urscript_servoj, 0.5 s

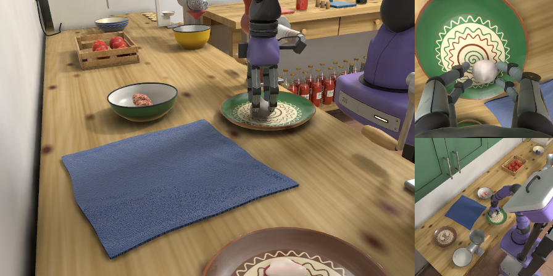R joints 9 17 2 133 -1 29 -76, 399 -44 885, 1 0 -100, 34 94 0, 47, tips 19 -32 147, 18 31 146, -18 31 147, -18 -31 147. Torso joints 513. Camera 784 679 1211, -29 -84 -46, -94 35 -4
servoj([0.1512, 0.3000, 0.0269, 2.3262, -0.0209, 0.5099, -1.3323])
rq_move(161)
set_thumb([0.019, -0.032, 0.147])
set_index([0.018, 0.031, 0.146])
set_middle([-0.018, 0.031, 0.147])
set_ring([-0.018, -0.031, 0.147])
set_torso([0.513])

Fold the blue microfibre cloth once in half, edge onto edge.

servoj([0.1459, 0.2656, 0.0303, 2.3165, -0.0193, 0.5538, -1.3252])
rq_move(148)
set_thumb([0.019, -0.034, 0.147])
set_index([0.018, 0.035, 0.146])
set_middle([-0.018, 0.034, 0.146])
set_ring([-0.018, -0.035, 0.146])
